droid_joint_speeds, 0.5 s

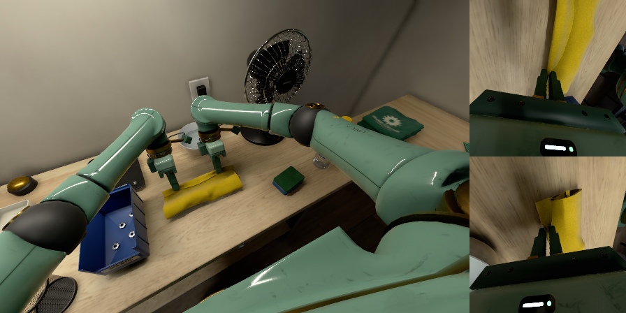R joints 71 20 -81 66 122 -116 -6, 482 -138 42, -31 0 -95, -95 -1 31, 8. L joints 65 -4 -60 46 112 -134 4, 471 13 49, -38 -1 -93, -93 0 38, 6. Torso joints 403. Base. Head -25 50. Camera 115 -32 556, 58 -27 -77, -42 -91 0

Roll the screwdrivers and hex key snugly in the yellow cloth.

[-0.03, 0.00, 0.00, -0.01, -0.03, 0.03, -0.02, 0.93, -0.02, -0.01, 0.00, -0.03, -0.04, 0.04, -0.04, 0.94, 0.000, 0.000, 0.000, 0.000, 0.00, 0.00]
